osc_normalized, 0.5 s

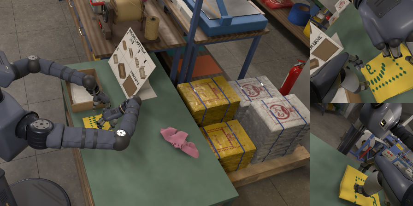R 425 -288 918, -22 19 -96, -73 62 29, 40, tips 15 19 124, 23 74 125, 7 75 126, -10 40 66, -21 39 59. L 508 -181 918, -21 16 -97, -76 59 26, 41, tips 15 -19 124, 24 -74 125, 6 -75 125, -10 -41 66, -21 -39 60. Base. Camera -447 -963 2270, 63 30 -72, 52 -85 11

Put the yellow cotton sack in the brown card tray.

[-0.151, -0.101, 0.161, -0.191, -0.263, -0.635, 0.17, 0.000, 0.000, 0.000, 0.000, 0.000, 0.000, 0.000, 0.000, 0.000, 0.000, 0.000, 0.000, 0.000, 0.000, 0.000, -0.006, 0.096, 0.135, -0.054, -0.070, 0.001, 0.15, 0.000, 0.000, 0.000, 0.000, 0.000, 0.000, 0.000, 0.000, 0.000, 0.000, 0.000, 0.000, 0.000, 0.000, 0.000, 0.000, 0.000, 0.000]
